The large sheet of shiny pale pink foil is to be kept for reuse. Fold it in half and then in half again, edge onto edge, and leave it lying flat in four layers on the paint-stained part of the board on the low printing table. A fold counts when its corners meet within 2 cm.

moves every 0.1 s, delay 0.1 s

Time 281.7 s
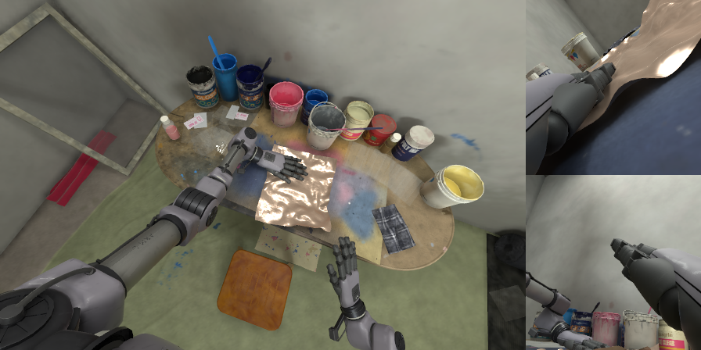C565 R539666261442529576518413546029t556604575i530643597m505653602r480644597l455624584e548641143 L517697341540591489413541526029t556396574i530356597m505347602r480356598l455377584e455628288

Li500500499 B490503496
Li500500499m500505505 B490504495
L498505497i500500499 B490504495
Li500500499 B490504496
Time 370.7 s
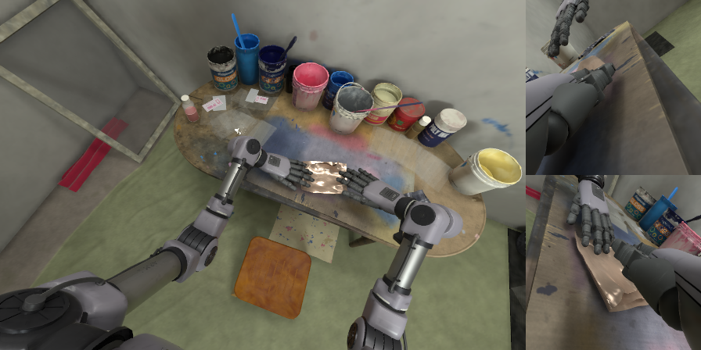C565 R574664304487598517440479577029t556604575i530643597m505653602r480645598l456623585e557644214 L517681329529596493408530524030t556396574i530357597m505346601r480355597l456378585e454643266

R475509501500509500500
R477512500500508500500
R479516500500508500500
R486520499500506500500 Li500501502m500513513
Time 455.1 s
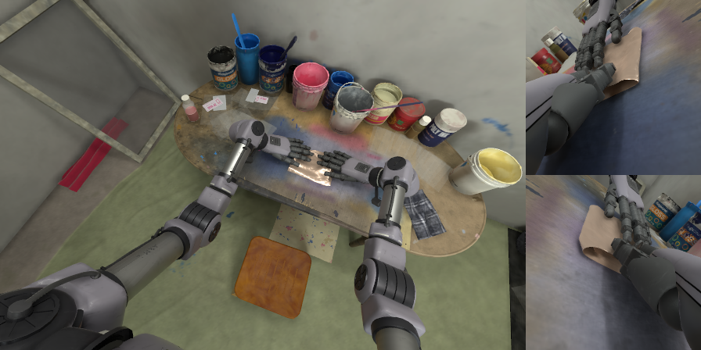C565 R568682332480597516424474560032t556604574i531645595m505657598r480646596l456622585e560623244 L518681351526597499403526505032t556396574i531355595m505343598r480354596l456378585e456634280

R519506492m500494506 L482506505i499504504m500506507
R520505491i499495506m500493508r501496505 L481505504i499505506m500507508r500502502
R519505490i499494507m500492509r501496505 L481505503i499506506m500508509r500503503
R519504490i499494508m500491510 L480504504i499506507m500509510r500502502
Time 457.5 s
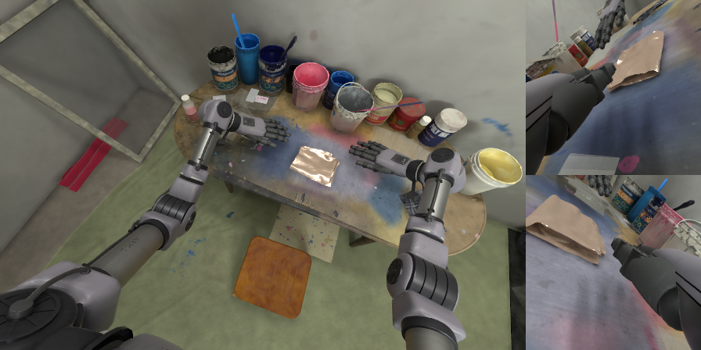C565 R592668334484597518434476571028t556604574i530643597m505650606r480645598l456622585e573613246 L496666360526597501403526498030t556396574i530357597m505346602r480356598l456378585e440633285

L501500500
hold
hold
hold
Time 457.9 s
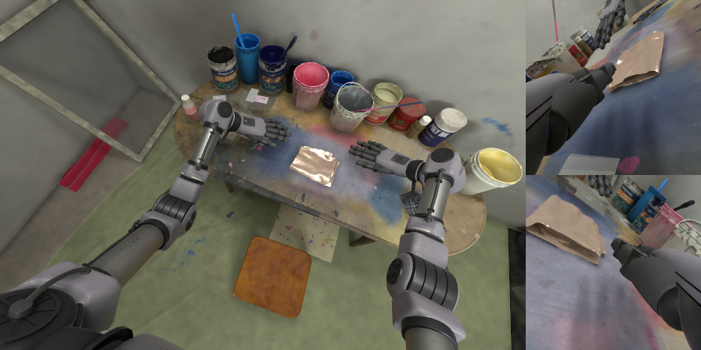C565 R592668333484597518433476571028t556604574i530643597m505650606r480645598l456622585e573613246 L497666360526597501403526498030t556396574i530357597m505346602r480356598l456378585e440633286

hold
R494502507504500498500
R488504515508500495500
R482506521511500494500
R480507523512500493500
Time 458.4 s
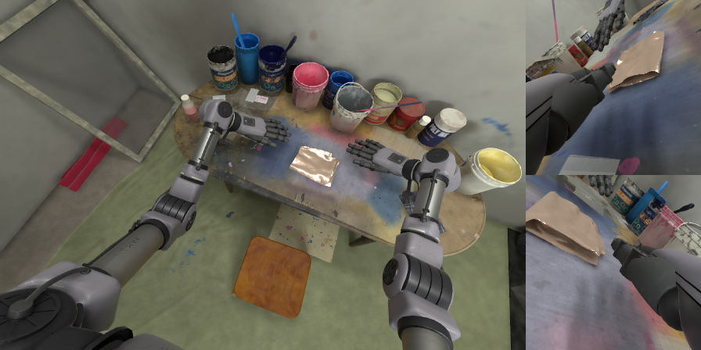C565 R590669337487596523433474569028t556604574i530643597m505650606r480645598l456622585e570615246 L497666360526597501403526498030t556396574i530357597m505346602r480356598l456378585e440633286

R481507524513500492500
R483506522512500492500
R486505519510500493500
R488504515508500495500
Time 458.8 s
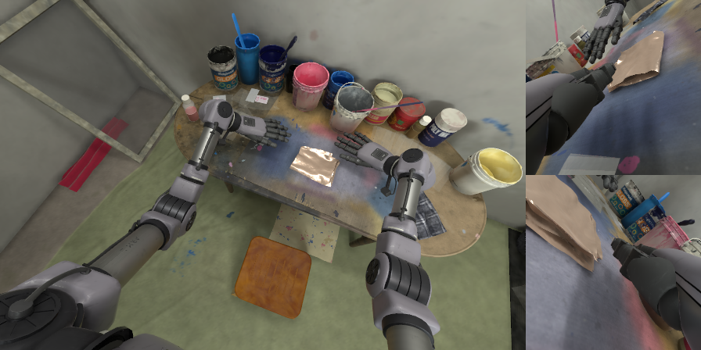C565 R583672347497592539430470564028t556604574i530643597m505650606r480645598l456622585e563618247 L497666360526597501403526498030t556396574i530357597m505346602r480356598l456378585e440633286

R494503508505500497500m500499500
Rm500503496
R500500500m500504495
hold
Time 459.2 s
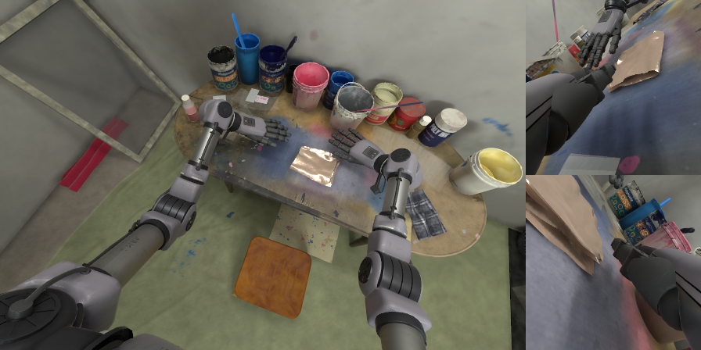C565 R580673351501589546428469562027t556604574i530643597m505648609r480645598l456622585e561619248 L497666360526597501403526498030t556396574i530357597m505346602r480356598l456378585e440633285

hold
hold
R499500500
Rm500499500
Rm500503496
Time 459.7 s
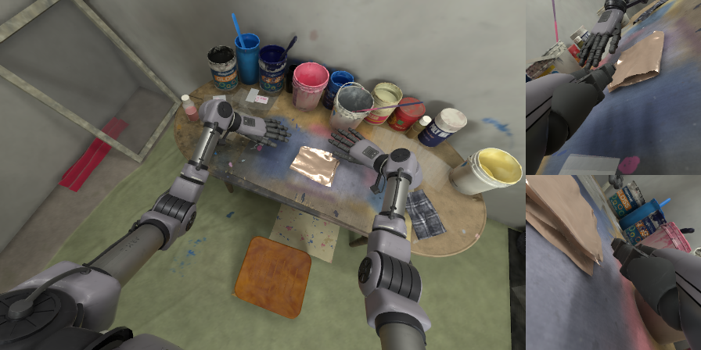C565 R579673351501589546428469562028t556604574i530643597m505650606r480645598l456622585e560619248 L497666360526597501403526498030t556396574i530357597m505346602r480356598l456378585e440633286

hold
hold
R503499497 L512501488
R506498493499501501500 L524503476500501501500
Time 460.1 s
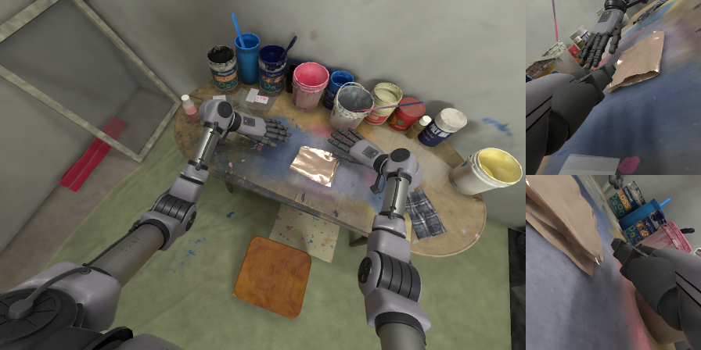C565 R579673351501589546428469562028t556604574i530643597m505650606r480645598l456622585e560619248 L497666360526597501403526498030t556396574i530357597m505346602r480356598l456378585e440633285

R509498489498501501500 L535505466
R511499487498500501500 L539505463500502501500
R511499488498500501500 L540508464500503501500
R511499489 L539512468500503500500
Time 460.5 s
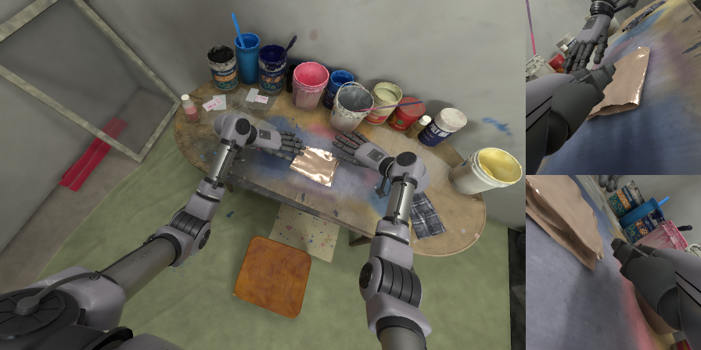C565 R583672347500590544429469563028t556604574i530643597m505650606r480645598l456622585e562621245 L511668346525597500403525500030t556396574i530357597m505346602r480356597l456378585e449639276

R509499490 L534520475499503500500
R508501490 L527527480499503500500
R505501493 L515528489
R502500497 L505524497
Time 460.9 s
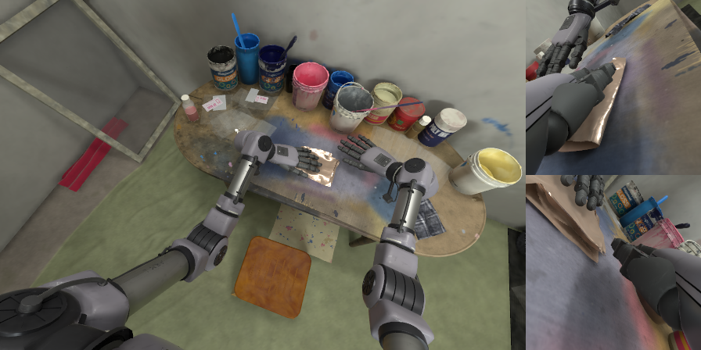C565 R587672343500590543429469564028t556604574i530643597m505650606r480645598l456622585e564624241 L524677336524597498403525504030t556396574i530357597m505346602r480356597l456378585e460640267

L499515501
hold
L498505499500500502500i500502502m500504504
Li500502503r500502503
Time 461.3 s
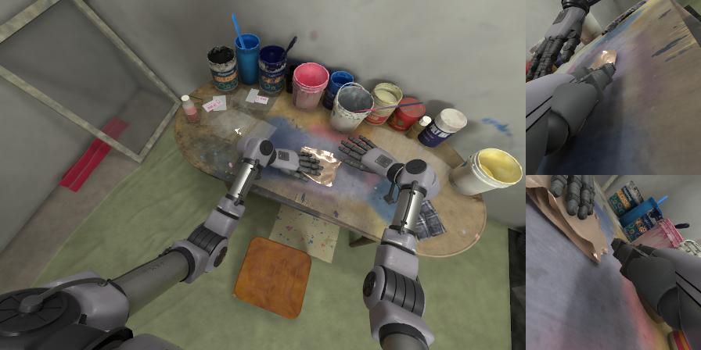C565 R587672342500590543429469564028t556604574i530643597m505650606r480645598l456622585e564625240 L525682336526596499404526505032t556396574i531355595m505343598r480354595l456378585e461641266

L498504499i500503504m500505505
Lm500506505
R499500499m500499500 Li499504504m500506506r500503504
R500500498m500503496 Li499504505m500506507
